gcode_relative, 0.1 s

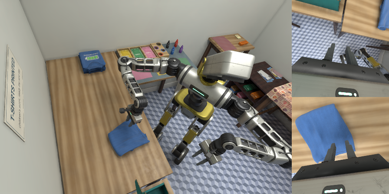R 419 -230 95, 19 -14 -97, -38 -92 6, 30. L 367 202 164, 33 -21 -92, -49 -87 3, 34. Base. Camera 844 75 1028, -55 -30 -78, -63 77 15

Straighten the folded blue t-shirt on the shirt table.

T1 G91 G1 X-9.8 Y-2.9 Z-3.8
T2 G91 G1 X-1.7 Y8.2 Z1.1 A0.7 B0.4 C-0.4 S33.9
